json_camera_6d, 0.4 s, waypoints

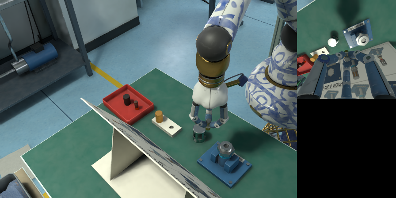R 164 61 807, 10 71 69, -18 70 -69, 8, tips 0 -11 146, 11 6 146, -11 7 146. Camera 1616, -10 -72 -69
{"arm": {"position": [0.164, 0.061, 0.807], "rotation": [0.978, 0.060, -0.198, -0.183, 0.698, -0.692], "gripper": 0.008, "thumb": [0.000, -0.011, 0.146], "index": [0.011, 0.006, 0.146], "middle": [-0.011, 0.007, 0.146]}}

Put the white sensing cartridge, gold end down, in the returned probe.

{"arm": {"position": [0.208, 0.096, 0.783], "rotation": [0.978, 0.057, -0.199, -0.182, 0.693, -0.698], "gripper": 0.000, "thumb": [0.000, 0.001, 0.140], "index": [-0.004, -0.001, 0.137], "middle": [0.004, -0.002, 0.137]}}
